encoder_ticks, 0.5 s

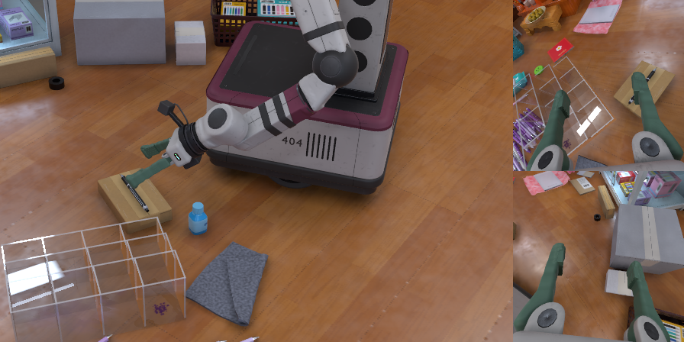R joints -21 37 103 -108 38 -34, 372 -264 284, 69 38 -61, 34 -92 -19, 100. L joints -38 26 88 -34 4 -124, 264 440 205, 80 13 -58, 10 -99 -8, 100. Torso joints 222. Camera -262 1735 1275, 17 -77 -61, -97 -25 5
1815,2463,3223,817,2476,1666,100,1620,2348,3051,1665,2097,639,100,222

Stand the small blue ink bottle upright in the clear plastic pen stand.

1815,2463,3222,817,2476,1665,100,1591,2120,3183,1800,1685,565,100,223
